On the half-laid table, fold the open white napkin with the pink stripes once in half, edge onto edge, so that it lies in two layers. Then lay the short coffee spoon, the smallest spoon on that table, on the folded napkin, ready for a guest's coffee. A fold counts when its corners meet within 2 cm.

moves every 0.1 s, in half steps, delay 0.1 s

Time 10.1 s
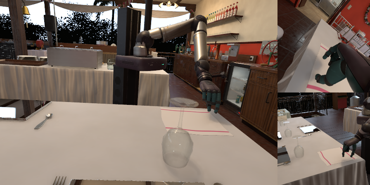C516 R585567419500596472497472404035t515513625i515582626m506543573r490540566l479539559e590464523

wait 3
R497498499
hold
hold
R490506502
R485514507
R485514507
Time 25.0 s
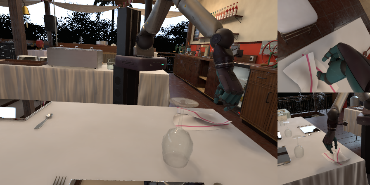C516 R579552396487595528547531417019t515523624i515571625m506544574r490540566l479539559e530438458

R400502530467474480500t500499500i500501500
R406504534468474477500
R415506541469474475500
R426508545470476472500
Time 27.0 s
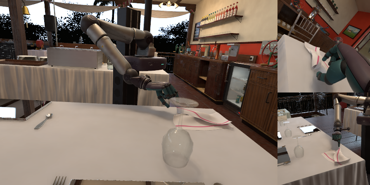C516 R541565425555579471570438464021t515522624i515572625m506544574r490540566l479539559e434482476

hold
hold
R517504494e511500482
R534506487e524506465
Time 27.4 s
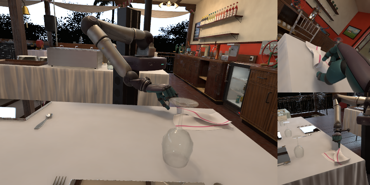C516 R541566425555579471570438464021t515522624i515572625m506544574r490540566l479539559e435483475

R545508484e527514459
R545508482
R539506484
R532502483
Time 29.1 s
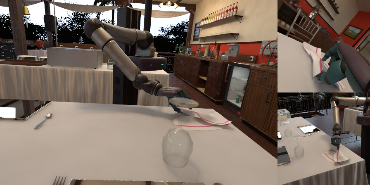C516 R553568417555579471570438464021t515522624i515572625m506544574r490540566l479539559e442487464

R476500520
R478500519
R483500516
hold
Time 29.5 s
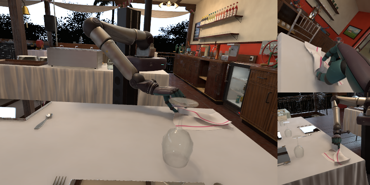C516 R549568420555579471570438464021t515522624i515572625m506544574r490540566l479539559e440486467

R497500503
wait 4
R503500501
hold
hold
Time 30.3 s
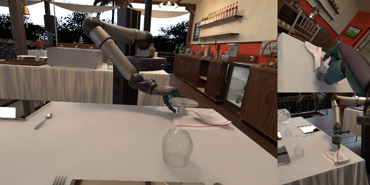C516 R548568421555579471570438464021t515522624i515572625m506544574r490540566l479539559e440485468

hold
R495496504502494504500
R488494508504486509500t501507499i501493499m500500499r500500499l500500499
R484490509506480513500t501504500i500496500m500500501r500501500l501500500
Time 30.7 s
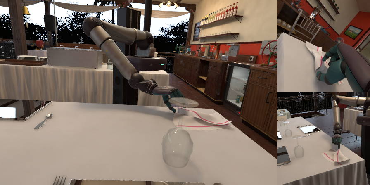C516 R548568421554579473571439465021t515522624i515572625m506544574r490540566l479539559e440485468

R484492509506478513500m500500501
R492494510505482511500t500502501i500498501m500500501r500500501l500500501
R497502512504486509500t500504499i500495499m500500499l500500499
R506508513t501518495i502482495m500500497r500500498l500500498
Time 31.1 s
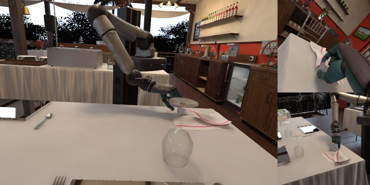C516 R546567423552584481579445472014t515527624i515568625m506544575r490540566l479539560e447472464

R512512512t500506499i500494499m500500499r500500499l501500500
R511510510t501513496i502488496m500500498r500500498l500500499
Rt499491503i498509503m500500502r500500501l500500501
Rl500500501
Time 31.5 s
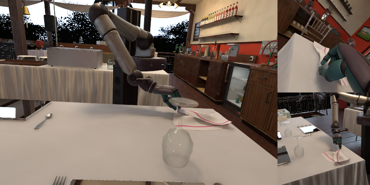C516 R547569424550585483580447473000t516539621i517555622m507544572r490540565l479539558e449471462

Rt499489503i498511503
hold
Ri500502500
hold
hold
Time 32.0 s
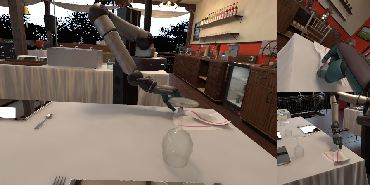C516 R547569425550585483580447473012t515528624i515566625m507544574r490540566l479539559e449471462

R498488501501506506500e485494516
R495478498502514510500e478488525
R490478492502514510500e484482523
R486488484e499482507
R487502482e507490497
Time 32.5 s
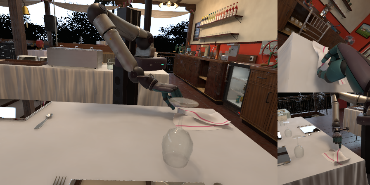C516 R546566424546587481581450468012t515528624i515566625m507544574r490540566l479539559e446470465

R492508486e506500493
R499510498e500510496
R506508508e492514501
R509506516e489518505
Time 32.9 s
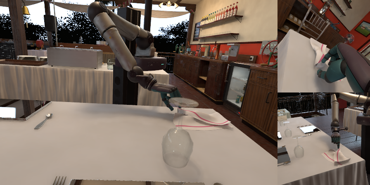C516 R544567421545587481581451467012t515528624i515566625m507544574r490540566l479539559e447469464

R511506519e489518505
R512506521e487522506
R512506521e487522506
R507504516e491514504
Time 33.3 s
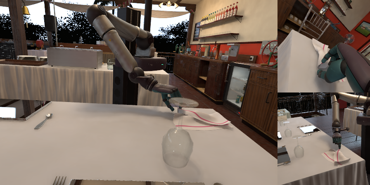C516 R546568423545587481581451467012t515528624i515566625m507544574r490540566l479539559e445472465

Re496506502
hold
hold
R496498502
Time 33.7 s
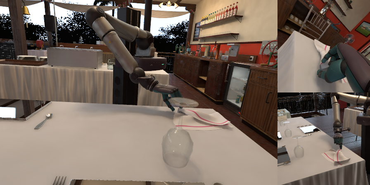C516 R547569426545587481581451467012t515528624i515566625m507544574r490540566l479539559e444474465

R491498500
R494502501
R501506502
R510506502
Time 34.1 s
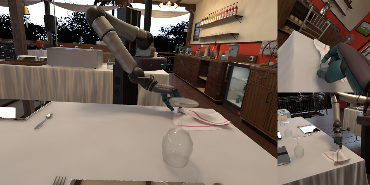C516 R546569426545587481581451467012t515528624i515566625m507544574r490540566l479539559e444473465

R513504501
R511502500
hold
hold
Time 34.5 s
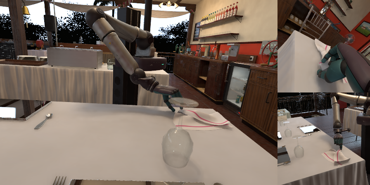C516 R548570426545587481581451467012t515528624i515566625m507544574r490540566l479539559e445475465

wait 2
R501496497498502495500t500498500i500502500e490516507
R499494494495504489500t500496500i500504500e486522508
R498492490493506485500e480532514
R498492490493506484500t500495500i500505500e482534513
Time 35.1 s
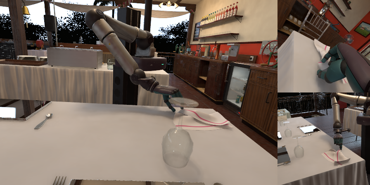C516 R548570425547586480579449467014t515526624i515567625m507544574r490540566l479539559e443477465

R500492491493506484500e483536512
R500494491493506485500e485534511
R499494494495504489500e489526509
hold
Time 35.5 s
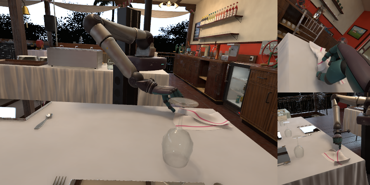C516 R548568423554580475573441466021t515522624i515572625m507544574r490540566l479539559e441482467

R500498500
hold
hold
hold
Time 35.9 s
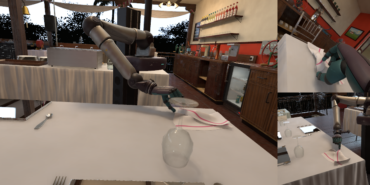C516 R548568422556579473571438466021t515522624i515572625m507544574r490540566l479539559e440484468

R511498515
R523494527e501504497
R534494531e511502486
R539492524e514504483
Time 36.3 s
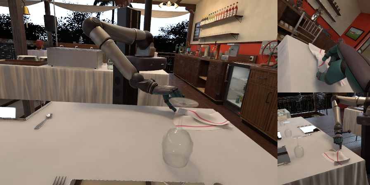C516 R550568425556579473571438466021t515522624i515572625m507544574r490540566l479539559e439485468

R534494507e516508482
R524494494e511504486
R508492483e507498492
R496492482
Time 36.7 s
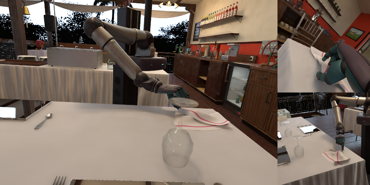C516 R555567425556579473571438466021t515522624i515572625m507544574r490540566l479539559e442486465

R486494489
R481496498
R474502505
R468508508
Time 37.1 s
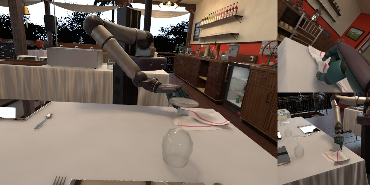C516 R553566424556579473571438466021t515522624i515572625m507544574r490540566l479539559e442484465

R471512500
R476512491
R488508488
hold
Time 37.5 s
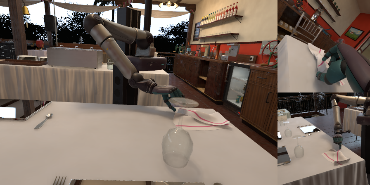C516 R548568423556579473571438466021t515522624i515572625m507544574r490540566l479539559e441482467

hold
hold
hold
R511496515
R523492527e491520509
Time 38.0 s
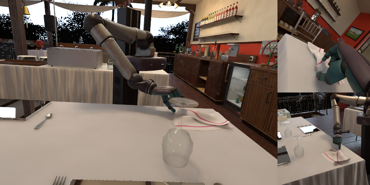C516 R548568423556579473571438466021t515522624i515572625m507544574r490540566l479539559e442481466

R534492531e490526507
R538492525e493530503
R535492508
R529492496
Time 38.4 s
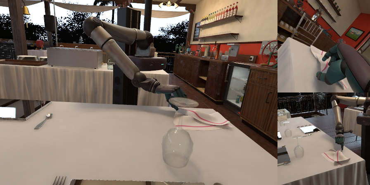C516 R553567427556579473571438466021t515522624i515572625m507544574r490540566l479539559e440485467

R513494485
R500494480
R488494479
R486494480
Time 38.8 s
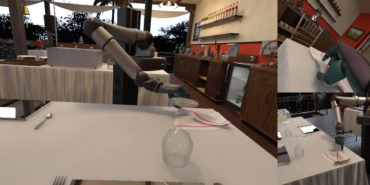C516 R555566424556579473571438466021t515522624i515572625m507544574r490540566l479539559e442486465

R489496485
hold
hold
hold
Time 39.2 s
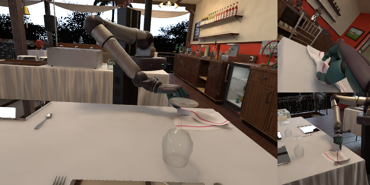C516 R553566422556579473571438466021t515522624i515572625m507544574r490540566l479539559e443483465

R495500509
R488502517
R476506520e484496518
R470508516e488494517
R470510502e493492510
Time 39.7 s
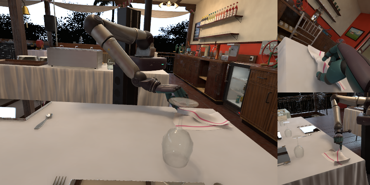C516 R552566423556579473571438466021t515522624i515572625m507544574r490540566l479539559e441483466

R477510493e504490498
R486508489e505494496
Re503498497
hold
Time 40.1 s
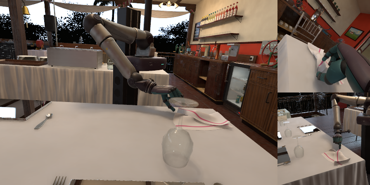C516 R547568423556579473571438466021t515522624i515572625m507544574r490540566l479539559e441481467

hold
hold
hold
R502484504503508501500t500499500i499501500e500486504
R504472505504516505500t500498500i499502500e498476510
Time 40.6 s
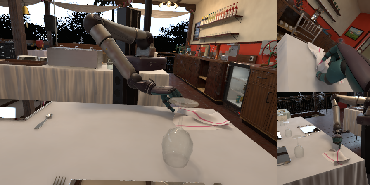C516 R547568423556579473571438466021t515522624i515572625m507544574r490540566l479539559e441481467

R509466505508528507500i500502500e506462504
R512474503509536511500t500497500i500503500e527448483
R514482502513542514500
R513488501514544516500t500497500i500503500
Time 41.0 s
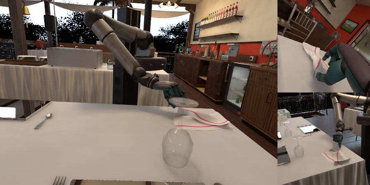C516 R548563423548582469567443453025t515519624i515575625m507544574r490540566l479539559e442476467

R512494497513544514500
R509496496514546511500t500497500i500502500
R507498497516546510500
R508498499515546509500t501497500i500502500e578468458
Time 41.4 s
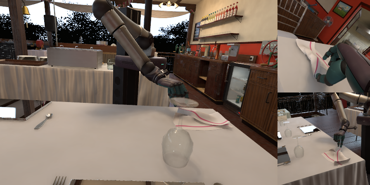C516 R550562422534588466556452432029t514517624i515577625m507544574r490540566l479539559e455465459

R508500499517546508500
R508502499516546506500t500498500i500503500
R505502498518546505500i500502500
R506504499517546503500t500498500i500502500
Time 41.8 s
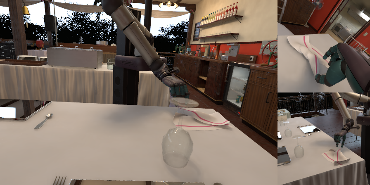C516 R550562421521592467538461416032t515514624i515580625m507544574r490540566l479539559e467461452

R505504498517546503500e556500474
R505504498516544501500t500497500i500502500
R505504498516544501500i500502500
R505506498518544501500t500497500i500503500
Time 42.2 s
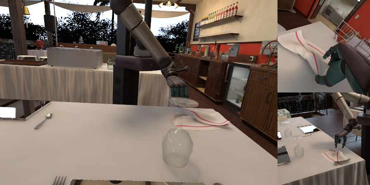C516 R551563421513595472515470406036t515512624i515581625m507544574r490540566l479539559e476460448

R505506498518546501500
R504506498518546501500t500498500i500502500e540512482
R504506498518544501500
R504506498518544501500t500498500i500502500
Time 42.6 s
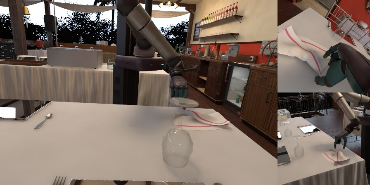C516 R552565421506598479489480403039t515509624i515584625m507544574r490540566l479539559e484461445

R504506498518544501500
R504506498518544501500t500497500i500503500e529522487
R504508498518544501500t500498500
R503508497516544501500t500497500i500503500
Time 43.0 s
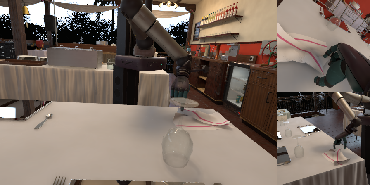C516 R552566420502599488468489406042t515508624i515586625m507544574r490540566l479539559e489464442

R503506497516544501500
R504506498515542500500t500499500i500501500e521526488
R502504499513530499500
R501502502506516499500
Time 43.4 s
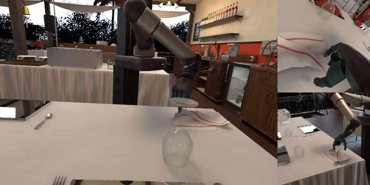C516 R553567420500600498443498418046t515505624i515588625m507544574r490540566l479539559e493467440

R498500501503506501500
hold
hold
hold
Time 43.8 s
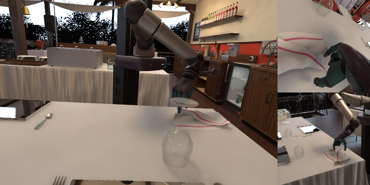C516 R553568420500600500439500421046t515505624i515588625m507544574r490540566l479539559e493469439

R499498503
hold
R497496503
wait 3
R503508503500498500500t500501500i500499500
R508516503500496500500t500506500i500493500m500500499l500500499
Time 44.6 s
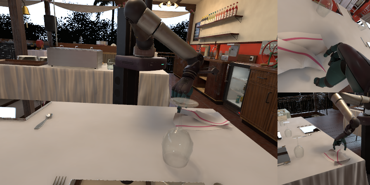C516 R553567420500600500439500421046t515505624i515588625m507544574r490540566l479539559e493469440

R510522502502494499500t500503500i500497500m499500500l501500500
R510520502t500510500i500490500m500500499r500500499l500500499
R507514501t500499500i500501500m500500501r500500501l500500501
R503508503499498498500i500502500
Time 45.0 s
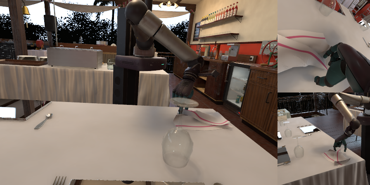C516 R554570420500600501441501419039t515510624i515583625m506544574r490540566l479539559e494470439

R501502502t500496500r500500501
hold
hold
R502498504500498500500t500501500i500499500m500500499
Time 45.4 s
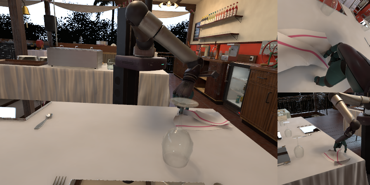C516 R554572420501600500442501419041t515509624i515585625m506544575r490540567l478539560e495471439

R504498505t500507500i500493500r500500499l501500499
R505498506502496499500t500504500i500496500
R505498506502496499500t500511499i501490499m500500499r500500498
R505496506500496500500t500502500i500498500m500500501r500500501
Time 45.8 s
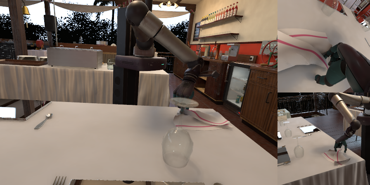C516 R555571421501600501443501418034t515513624i515580625m506544574r490540566l479539559e495471439

R503496507498496501500t500508499i501490499m500500499r500500499
R503496507496498502500t500500501i500500501m500500501r500500501l500500501
R503498507496498502500t501508499i501491499m500500499r500500499l500500499
R503496507495498502500t500500501i499501500m500500501r500500501l500500501e510506498
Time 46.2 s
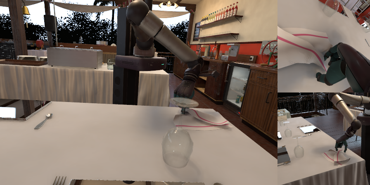C516 R556571422500600500444500417025t515519624i516574625m506544574r490540566l479539559e496471439

R505496506494498505500t500507499i500492499m500500499r500500499l500500499
R504496509492500506500t499499500i499502500m500500501r500500501l500500501
R504496509494500505500t500508498i501493499m500500499r500500499l500500499
R503498507495500502500t500498501i500503501m500500501r500500501l500500501
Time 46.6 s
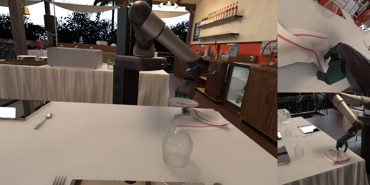C516 R557571422498600497445497416018t515523624i515569625m506543574r490540566l479539559e498471438

hold
Rt500496501i499504501
R499498503
hold
hold
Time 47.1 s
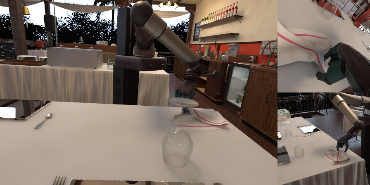C516 R557571423497600495445494417021t515522625i515572626m506543574r490540566l479539560e500471438

hold
R497496497512504492500t500501500i500499500
R495494494524508485500
R494490492532512479500
R497490493535512475500
